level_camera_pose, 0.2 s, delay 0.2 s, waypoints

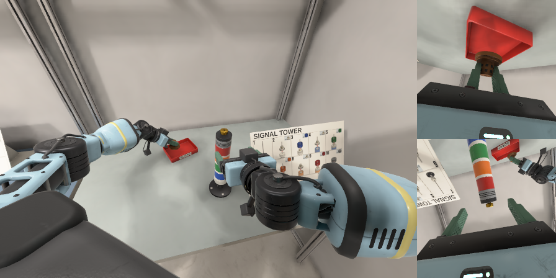R 75 319 351, -19 34 92, -98 1 -20, 90. L -179 538 677, 54 69 48, -67 1 75, 24. Base. Head 25 37. Camera 622, 0 61 80, 100 0 0
R519580338481534592402501480090 L455634419554569548433501575024 B500500500 E500500

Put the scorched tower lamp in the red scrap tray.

L456637419554569548433500575000 E499500
